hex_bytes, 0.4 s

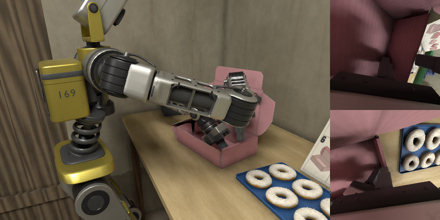R 259 383 780, 4 96 -27, 48 -26 -84, 0. L 225 459 774, 52 72 -46, 37 -67 -64, 0. Base. Camera 477, -2 32 95, 100 5 0

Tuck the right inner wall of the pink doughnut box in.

81C7C5892800800800FFF800800800800800800FFF800800800
